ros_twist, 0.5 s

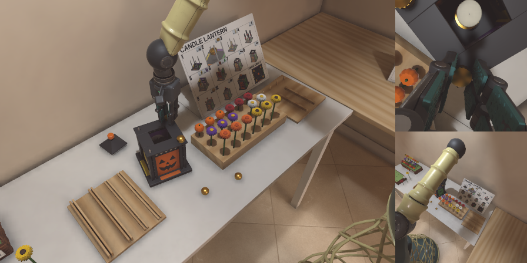R 719 -391 172, 0 1 -100, 96 -26 0, 21. Base. Camera 502 324 878, 11 -68 -73, -99 -16 0

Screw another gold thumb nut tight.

twist: {linear: {x: -0.002, y: 0.002, z: 0.000}, angular: {x: 0.00, y: 0.00, z: 1.20}}
gripper: {position: 0.032}
cmd_vel: {linear: {x: 0.000, y: 0.000}, angular: {z: 0.000}}
